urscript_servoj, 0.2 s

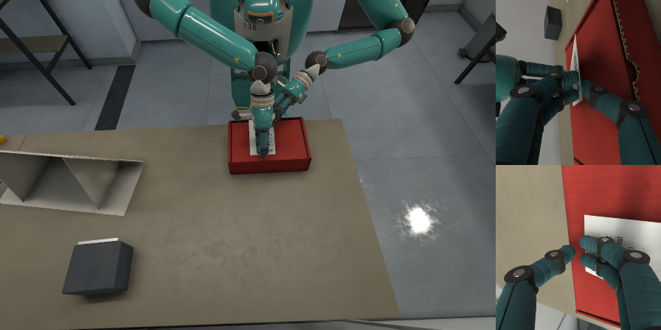R joints 99 31 -97 79 78 -61 -104, 578 -28 896, 37 0 -93, -93 0 -37, 4, tips 0 -12 145, 12 9 146, -12 9 146. L joints 46 48 -62 118 4 -34 66, 477 -1 908, 65 -67 -37, -37 14 -92, 0, tips 0 8 145, 12 -7 146, -12 -6 146. Torso joints 485. Base. Camera 979 -64 1491, -51 -1 -86, 3 100 -4
servoj([1.7344, 0.5434, -1.6969, 1.3816, 1.3528, -1.0607, -1.8233]) # right
rq_move(246) # right
set_thumb([0.000, -0.012, 0.145]) # right
set_index([0.012, 0.009, 0.146]) # right
set_middle([-0.012, 0.009, 0.146]) # right
servoj([0.7987, 0.8316, -1.0750, 2.0617, 0.0772, -0.5977, 1.1496]) # left
rq_move(255) # left
set_thumb([0.000, 0.008, 0.145]) # left
set_index([0.012, -0.007, 0.146]) # left
set_middle([-0.012, -0.006, 0.146]) # left
set_torso([0.485])
set_base([0.000, 0.000, 0.0000])

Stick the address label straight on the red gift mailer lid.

servoj([1.7345, 0.5434, -1.6996, 1.3846, 1.3468, -1.0591, -1.8169]) # right
rq_move(243) # right
set_index([0.012, 0.011, 0.147]) # right
set_middle([-0.012, 0.011, 0.147]) # right
servoj([0.7931, 0.8295, -1.0702, 2.0621, 0.0684, -0.5965, 1.1511]) # left
rq_move(249) # left
set_thumb([0.000, 0.012, 0.145]) # left
set_index([0.012, -0.010, 0.146]) # left
set_middle([-0.012, -0.009, 0.146]) # left
set_base([0.000, 0.000, 0.0002])
